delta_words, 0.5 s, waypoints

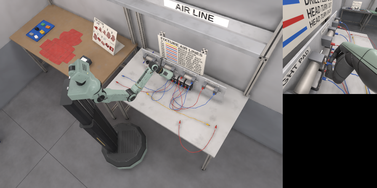R 27 1742 1206, 19 88 44, 77 14 -62, 1, tips 23 41 129, 25 67 131, 8 54 76, -13 52 67. Base. Camera 1925, -13 86 50, 99 15 0

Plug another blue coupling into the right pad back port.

R right 0 close 1t502511495i502490495m500500500r500500500 B500500500
